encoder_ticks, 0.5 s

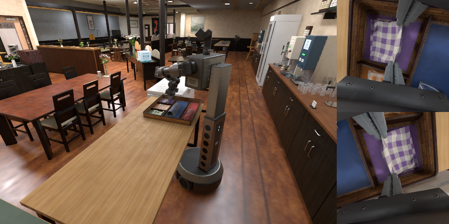R joints 82 15 -122 81 -41 -6 41, 568 -105 65, 15 21 -97, 88 41 23, 3. L joints 76 -4 -113 77 -63 -23 105, 520 -9 65, 26 -1 -97, -88 -41 -23, 3. Torso joints 858. Base. Camera -812 1312 841, 64 -63 -45, -70 -71 0
2982,2220,658,2972,1587,1978,2509,3,2915,2004,766,2924,1331,1783,3247,3,858,0,0,2048

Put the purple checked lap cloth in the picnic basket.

2956,2216,649,2957,1591,1977,2501,0,2887,1999,749,2905,1367,1785,3234,6,862,0,0,2048
